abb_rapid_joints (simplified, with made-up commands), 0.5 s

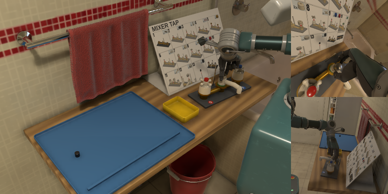R joints 102 96 -109 111 -131 88 -82, 388 -548 90, 0 0 -100, 17 -99 0, 36, tips 15 21 124, 24 72 125, 6 72 126, -10 40 66, -21 39 60. Torso joints 626. Base. Camera 49 486 698, 48 -67 -57, -81 -58 1
MoveAbsJ [101.8,96.4,-109.4,110.8,-131.1,88.0,-82.1], v10, fine, tool0;
g_MoveTo 35.8;
Set_thumb [15.1,21.3,124.2];
Set_index [23.5,72.3,125.4];
Set_middle [6.4,71.9,125.5];
Set_ring [-10.3,40.4,66.0];
Set_little [-21.5,39.1,59.8];
Set_torso [625.9];
Set_base [0.0,0.0,0.0];

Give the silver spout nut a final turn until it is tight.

g_MoveTo 20.3;
Set_thumb [15.2,29.0,124.2];
Set_index [23.6,62.2,125.4];
Set_middle [6.4,66.0,125.7];
Set_ring [-10.2,40.4,66.1];
Set_little [-21.3,39.1,59.9];
Set_base [0.1,0.0,0.0];
